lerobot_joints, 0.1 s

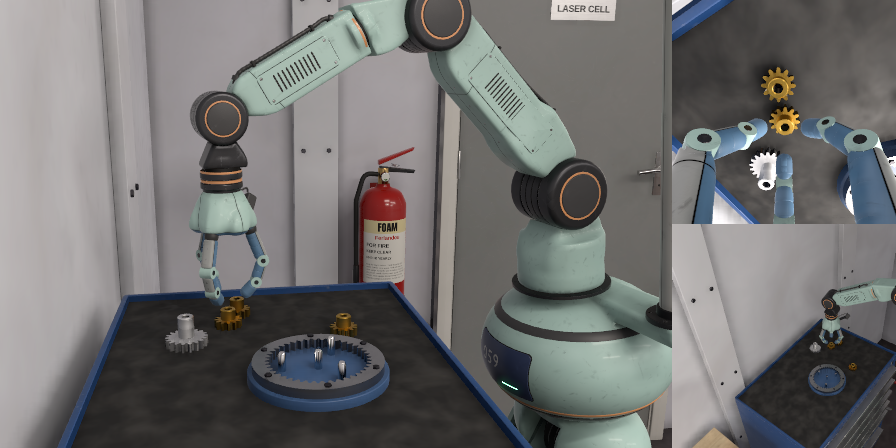R joints 1 30 83 0 60 -115, 550 -7 58, -1 0 -100, -41 91 0, 40, tips 0 -28 146, 24 14 147, -24 14 147. Torso joints 289. Base. Camera 709 926 364, -33 -92 -22, -94 33 0
{"j1.pos": 0.7, "j2.pos": 30.1, "j3.pos": 83.3, "j4.pos": 0.1, "j5.pos": 60.0, "j6.pos": -114.7, "grip.pos": 28, "thumb_x.pos": 0.0, "thumb_y.pos": -27.9, "thumb_z.pos": 146.4, "index_x.pos": 24.3, "index_y.pos": 14.2, "index_z.pos": 146.5, "middle_x.pos": -23.9, "middle_y.pos": 14.0, "middle_z.pos": 146.8, "t1.pos": 289.1, "forward.pos": 0.0, "left.pos": 0.0, "turn_left.pos": 0.0}

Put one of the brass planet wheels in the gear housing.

{"j1.pos": 0.7, "j2.pos": 30.4, "j3.pos": 83.7, "j4.pos": 0.0, "j5.pos": 59.3, "j6.pos": -114.7, "grip.pos": 23, "thumb_x.pos": 0.0, "thumb_y.pos": -23.9, "thumb_z.pos": 145.4, "index_x.pos": 19.2, "index_y.pos": 11.2, "index_z.pos": 144.5, "middle_x.pos": -17.9, "middle_y.pos": 11.0, "middle_z.pos": 144.8, "t1.pos": 289.1, "forward.pos": 0.0, "left.pos": 0.0, "turn_left.pos": 0.0}
